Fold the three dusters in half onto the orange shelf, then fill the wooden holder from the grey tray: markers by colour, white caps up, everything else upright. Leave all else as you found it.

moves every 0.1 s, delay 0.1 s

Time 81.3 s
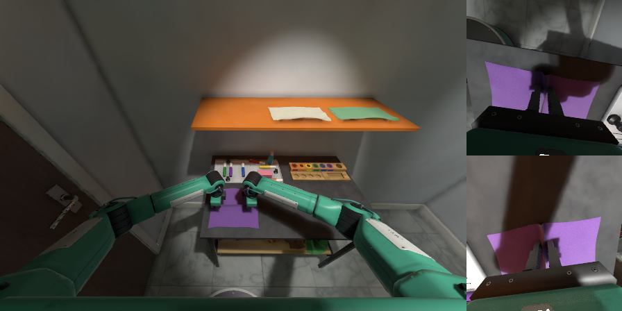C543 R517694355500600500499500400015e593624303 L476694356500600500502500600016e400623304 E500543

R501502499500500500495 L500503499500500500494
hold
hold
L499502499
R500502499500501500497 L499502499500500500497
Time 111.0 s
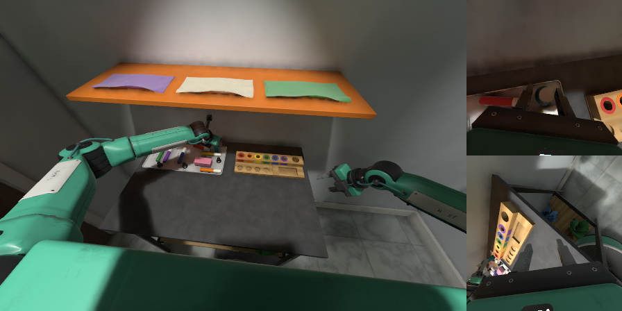C549 R591648337468587538555550433050e656578239 L473655406525582552590500457040e387592322 E506549

L499499499500500500495
L499499499
L499499499500500499495
hold
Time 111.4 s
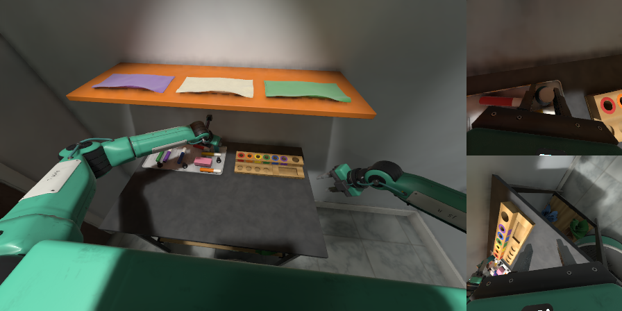C549 R591648337468587538555550433050e656578239 L473656406525582551590500457033e387592322 E506549

L499499499500500500495
hold
hold
hold
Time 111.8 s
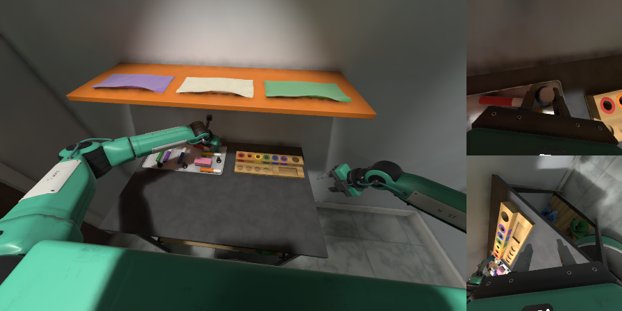C549 R591648337468587538555550433050e656578239 L473656406525582551590500457033e387592322 E506549

L499493499
L499486499
L500478499
L501474498
L508471496500501500500e501485506
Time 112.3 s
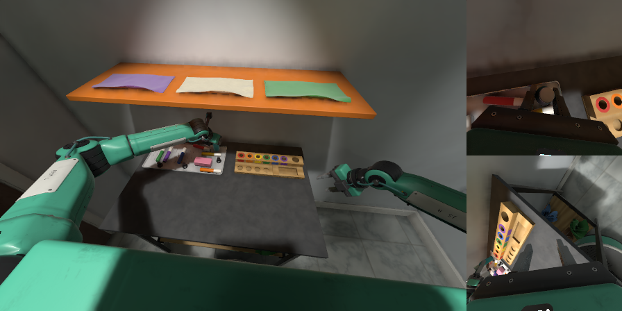C549 R591648337468587538555550433050e657578239 L473650406525582551590500457033e386589322 E506549

L517472494500503500500
L531482491500505500500
L542493488500506500500
L548498487500506500500
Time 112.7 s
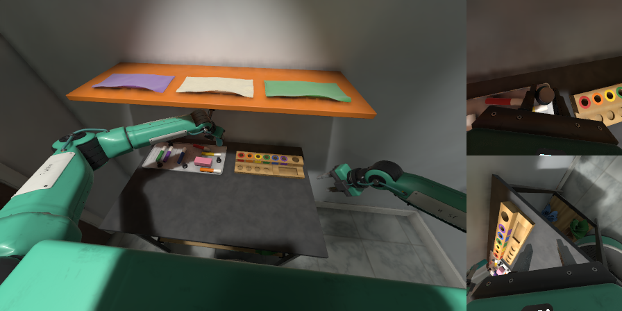C549 R591647337468587538555550433050e657578239 L483641404528582550588500452033e391586326 E506549

L548499487501507500500
L547499487501507499500
L547499486500507499500e533502511
L547499487500507500500e535500511
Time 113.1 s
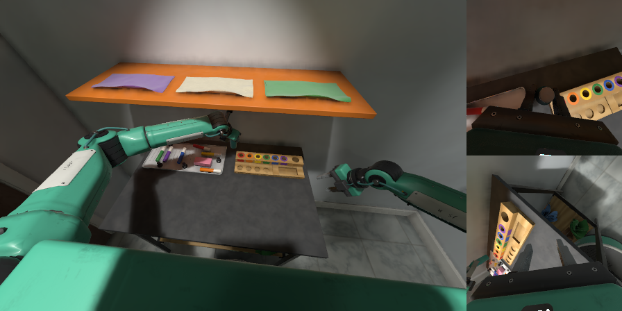C549 R591648337468587538555550433050e656578239 L503641399532582548583500444033e404587331 E506549

L547499489500507500500
L548498488500507500500
L548497488500507500500
L547497487501507500500
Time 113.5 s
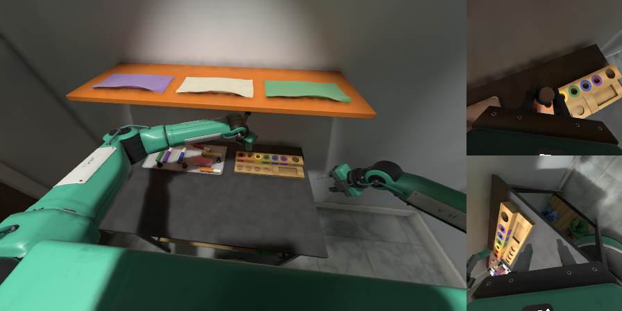C549 R591648337468587538555550433050e656578239 L523641394537582544577500436033e419588334 E506549

L546498487501507499500
L547498487500507499500
L548499488500507500500
L548497487500507500500
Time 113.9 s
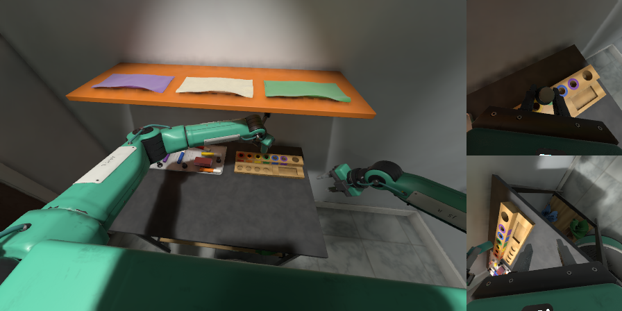C549 R591648337468587538555550433050e656578239 L543641389541582540570500428033e435589335 E506549

L547497486500507500500
L547496486500506499500e544496496
L548497486501506499500
L547499487501507500500
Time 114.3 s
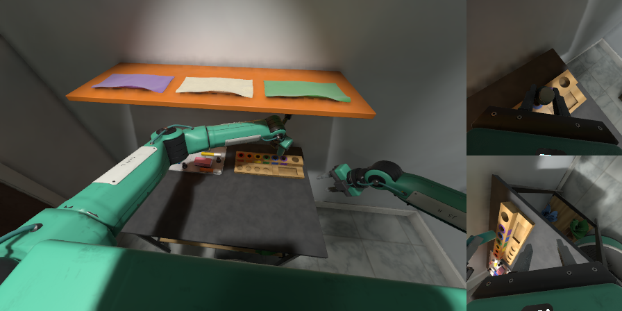C549 R591648337468587538555550433050e656578239 L563640384545582536563500422033e453587334 E506549

L544501487500507500500
L529505491
L513509496
L502511500501501499500
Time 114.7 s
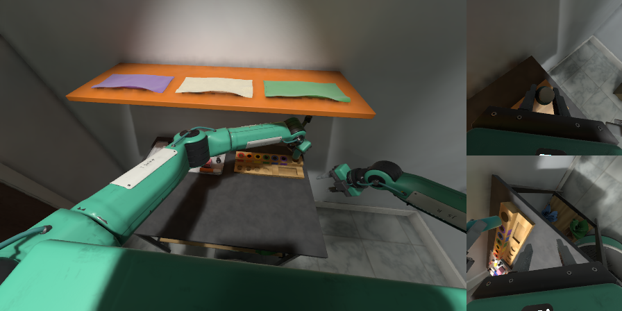C549 R591648337468587538555550433050e655578239 L578642381547582532557500418033e465588330 E506549

L499508499
L499504499500500500500
hold
hold
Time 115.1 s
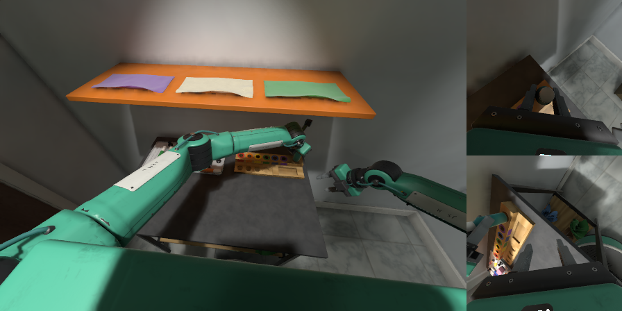C549 R591648337468587538555550433050e656578239 L579646381547582532556500417033e467589329 E506549

hold
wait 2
L498498499
hold
hold
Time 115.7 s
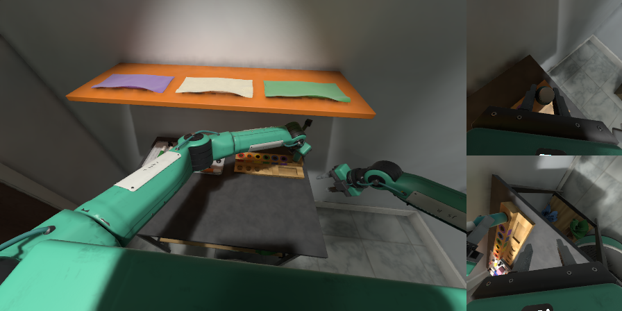C549 R591648337468587538555550433050e656578239 L579645381547582532556500417033e466589329 E506549

hold
L498499499
L499501500
L499503500
L499505499
L498505499
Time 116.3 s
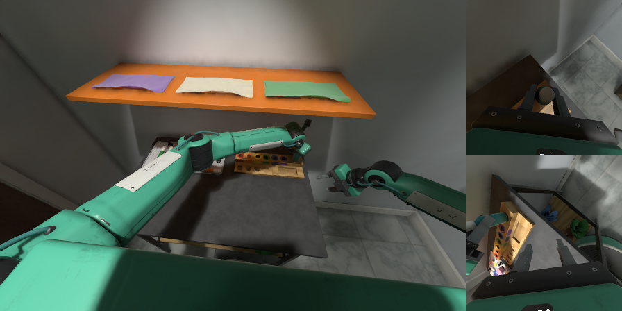C549 R591648337468587538555550433050e656578239 L579647381547582532556500417033e467590329 E506549

L498505499
L499504499
L499505499
L499505499
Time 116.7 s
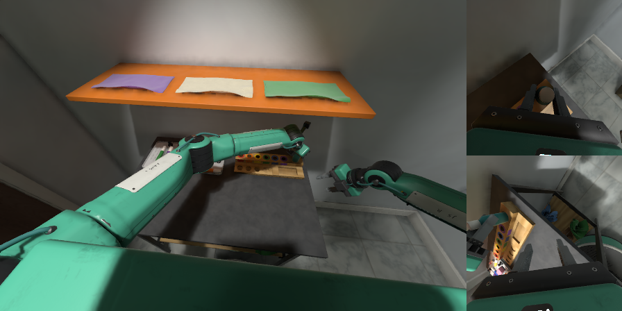C549 R591648337468587538555550433050e656578239 L579649381547582532556500417033e467591328 E506549

L499505499
L499504499
L499504499
L499504499
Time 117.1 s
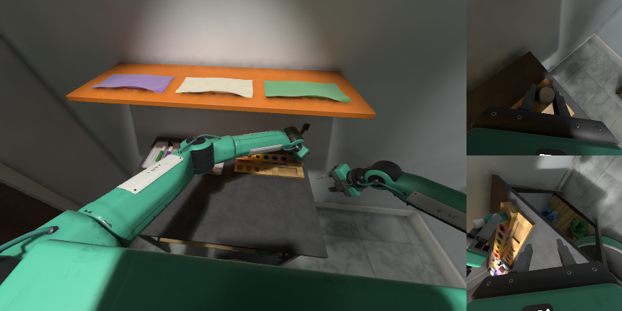C549 R591648337468587538555550433050e656578239 L579652381547582532556500417033e468593328 E506549

L499505499
L498505500
L498505499
L499504499
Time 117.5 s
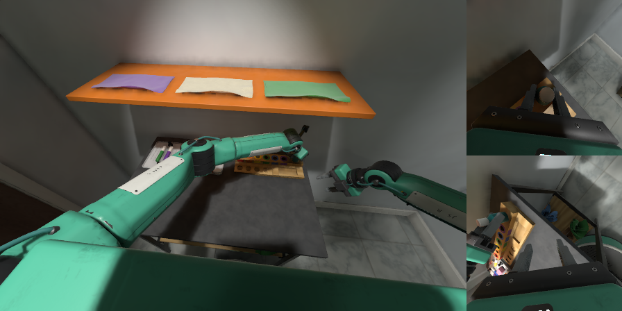C549 R591648337468587538555550433050e656578239 L579654382547582532556500417033e468594327 E506549

L499504498
L499499499
hold
hold
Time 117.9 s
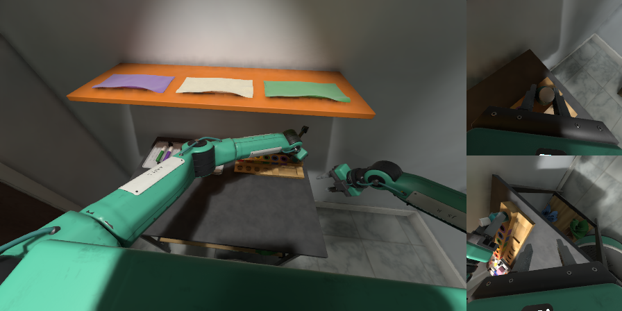C549 R591648337468587538555550433050e656578239 L579655382547582532556500417033e468594327 E506549

hold
hold
hold
L499499498500500500517
hold
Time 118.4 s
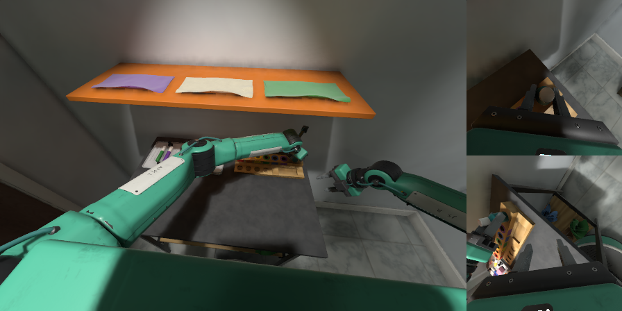C549 R591648337468587538555550433050e656578239 L579655382547582532556500417033e468594327 E506549

hold
hold
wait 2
L496495497
L492491494
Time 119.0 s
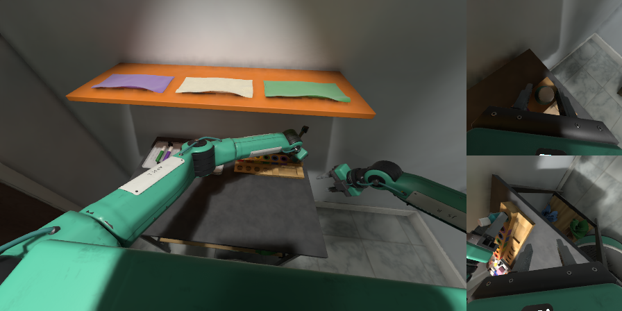C549 R591648337468587538555550433050e656578239 L579654381547582532556500417050e468594327 E506549

L488485492
L485481490
L484479490
L483480490
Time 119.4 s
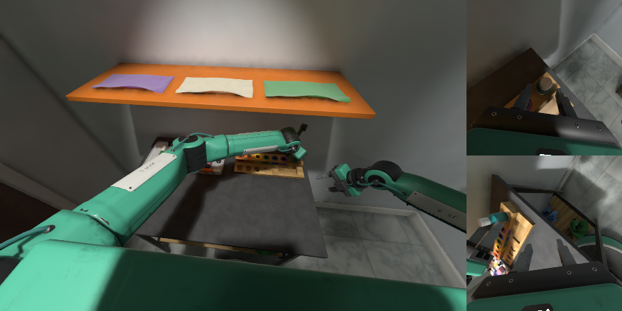C549 R591648337468587538555550433050e656578239 L573648378547582533556500417050e459591331 E506549

L479482492499499500500
L473485495498498501503
L461490499497495503500
L452496502495492504495
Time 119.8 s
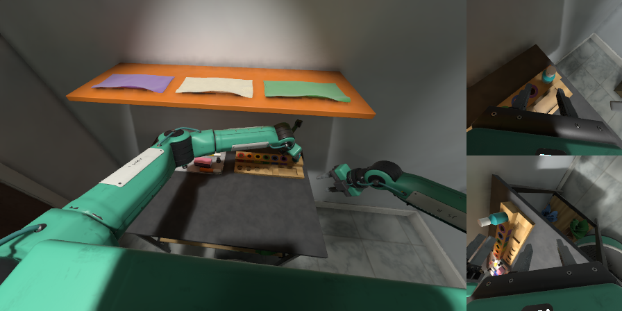C549 R591648337468587538555550433050e656578239 L562642376545583532559500419053e448589334 E506549

L445501504494490505500
L444503505494490505500
L444502505494490505500
L444502505493490506496
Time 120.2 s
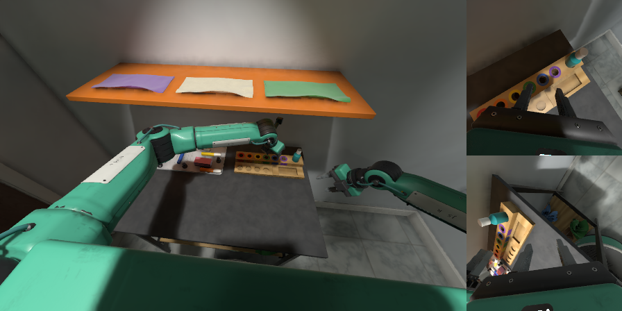C549 R591648337468587538555550433050e656578239 L540643378534589531570498429048e431588335 E506549

L443502505493490506500
L442502505494490505500
L442502505494490505500
L443502505494490506500e468492496
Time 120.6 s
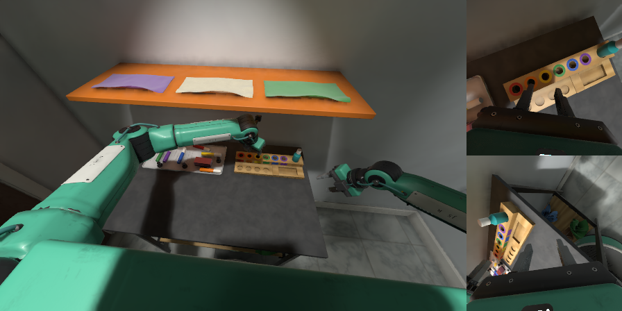C549 R591648337468587538555550433050e656578239 L517644380523593527580497440044e416587334 E506549

L445501505494490506500
L446501506494490505496
L447502507493490505500
L447503508493490505500
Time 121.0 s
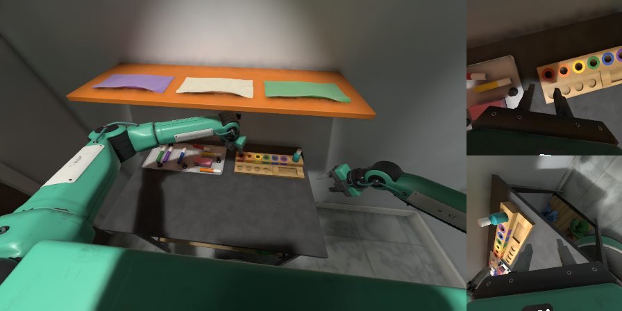C549 R591648337468587538555550433050e656578239 L494645383513597521588499452040e403584331 E506549

L447503509493491504500
L446503509493493503497
L447503509492493502500
L448503509492493502500
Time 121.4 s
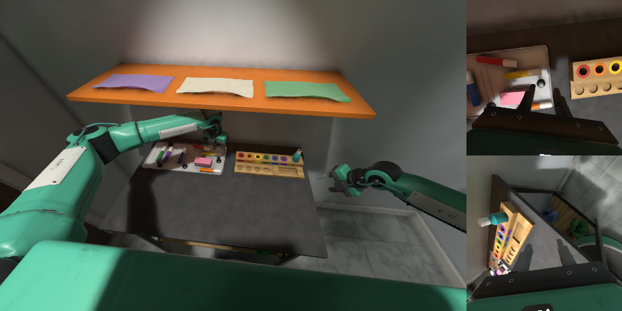C549 R591648337468587538555550433050e656578239 L473646387506599512593498463037e392583327 E506549

L448504510493493503500
L448503512493493503497
L448503512493493502507
L449503512493493502500
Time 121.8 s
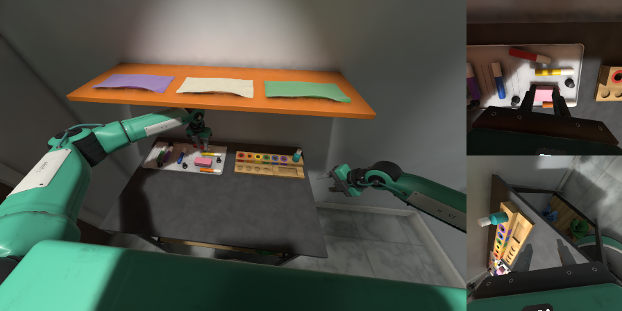C549 R591648337468587538555550433050e656578239 L451648391503600501596498473034e385582324 E506549

L447504512492493502500
L447504512492493502497
L447504513493493503500
L449503513493493503500
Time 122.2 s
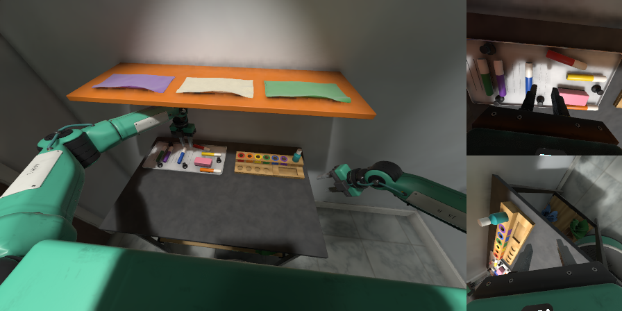C549 R591648337468587538555550433050e657578239 L430650397500600490599498483031e383581322 E506549

L453504511494494502500
L457506508495495502500
L463509505
L470510503
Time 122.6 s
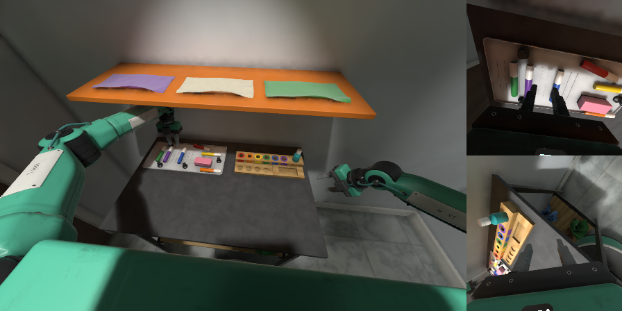C549 R591648337468587538555550433050e657578239 L412653401499598483599499490031e384581323 E506549

L478509501
L484507500
L492504500
hold
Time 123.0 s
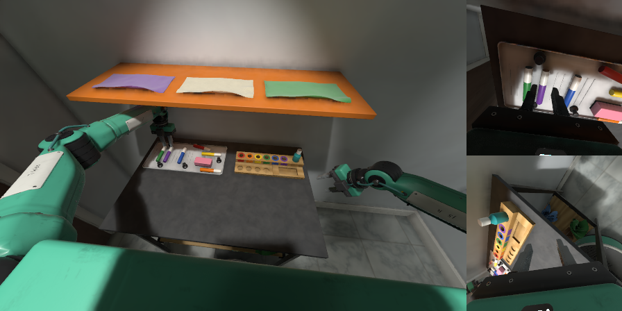C549 R591648337468587538555550433050e657578239 L405656401499599483599500490031e383582322 E506549

L500499499
hold
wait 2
L501499499
hold
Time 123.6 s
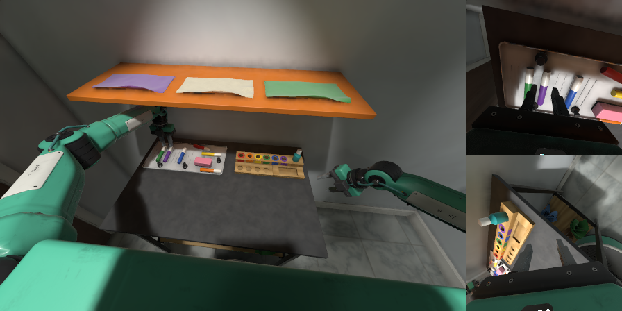C549 R591648337468587538555550433050e657578239 L405656401498599483599500490031e383582322 E506549

hold
hold
L500503499
L500507499500500500503
L500512499
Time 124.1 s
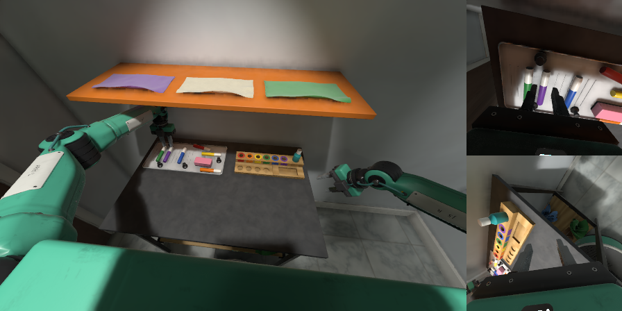C549 R591648337468587538555550433050e657578239 L405657401498599483599500490031e383583322 E506549

L500514499
L499516499500500500496
L499515500
L500512500
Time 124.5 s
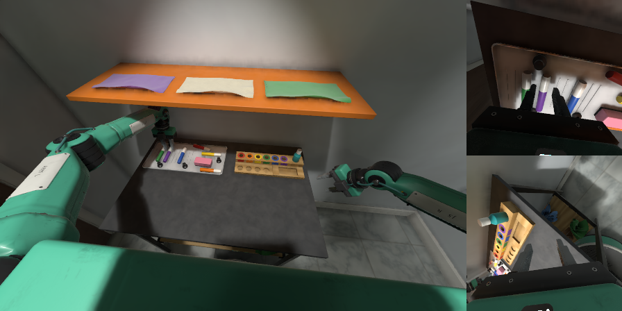C549 R591648337468587538555550433050e657578239 L405663401498598483599500490030e386586323 E506549

L500509500
L499504499
hold
hold
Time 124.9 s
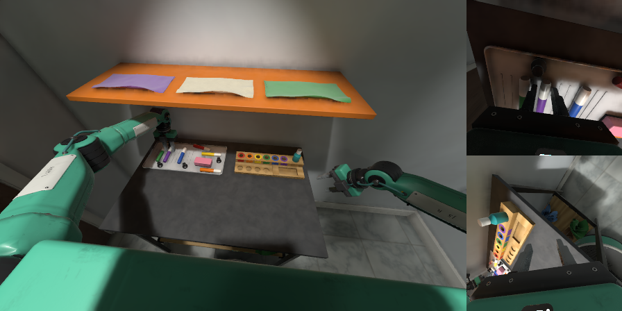C549 R591648337468587538555550433050e657578239 L405667402498599483599500490030e387587323 E506549

hold
L500499499500500500493
hold
L500499499500500500493
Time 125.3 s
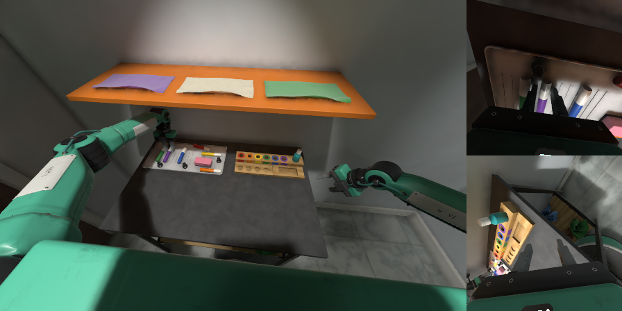C549 R591648337468587538555550433050e657578239 L405667402498599483599500490023e387587323 E506549

hold
L500499499500500500493
hold
L500499499500500500493
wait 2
L500494499
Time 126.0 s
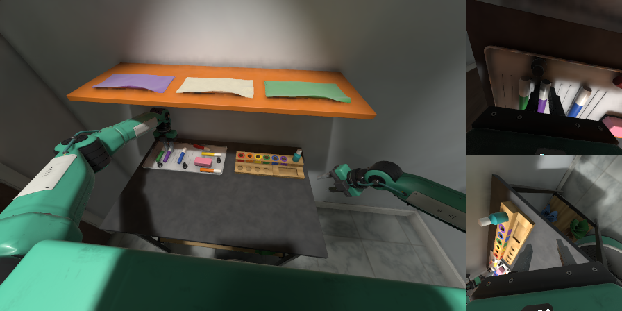C549 R591648337468587538555550433050e657578239 L405667402498598483599500490019e387587323 E506549

L500489499
L500482499
L500478498
L502476498
